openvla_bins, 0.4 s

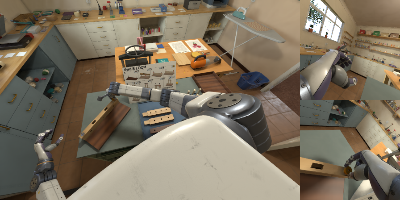R -289 -13 802, -1 56 83, -67 -62 41, 2, tips 2 34 125, 29 59 126, 6 45 74, -10 41 66, -22 40 59. L -553 198 597, 12 -60 79, 79 54 29, 46, tips 15 -16 124, 20 -77 125, 4 -77 125, -13 -78 121, -28 -80 109. Base. Camera 1611, 0 -56 -83

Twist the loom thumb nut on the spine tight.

128 128 128 128 128 128 0 132 127 126 123 130 127 128 128 128 128 128 128 128 128 128 128 128 128 128 128 128 123 128 128 128 128 128 128 128 128 128 128 128 128 128 128 128 128 128 128
